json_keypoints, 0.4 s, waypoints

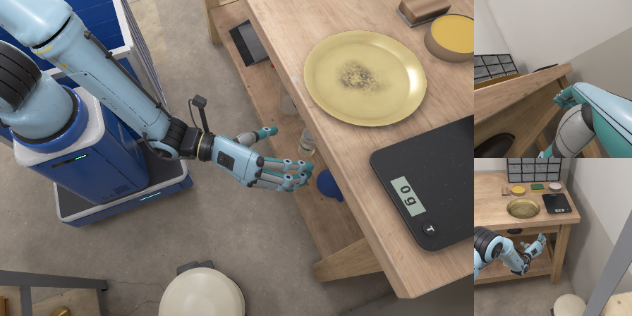R 622 547 754, 0 93 -37, 94 12 32, 114, tips 18 -13 147, 25 124 148, 5 125 150, -15 126 145, -33 121 123. Camera 869 378 1370, -40 9 -91, 34 94 -6
{"arm": {"points": [621.7, 435.0, 798.0, 558.9, 538.2, 732.3, 685.1, 554.8, 774.8], "thumb": [17.9, -12.6, 146.6], "index": [25.3, 124.3, 148.1], "middle": [4.6, 124.7, 149.6], "ring": [-14.8, 125.5, 145.0], "little": [-33.1, 121.5, 123.2]}}

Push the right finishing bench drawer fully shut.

{"arm": {"points": [621.0, 389.3, 801.8, 557.9, 492.4, 736.2, 684.2, 509.2, 778.5], "thumb": [17.7, -12.7, 146.6], "index": [25.3, 124.6, 148.0], "middle": [4.7, 124.1, 149.4], "ring": [-14.7, 125.0, 145.1], "little": [-33.4, 123.3, 122.6]}}
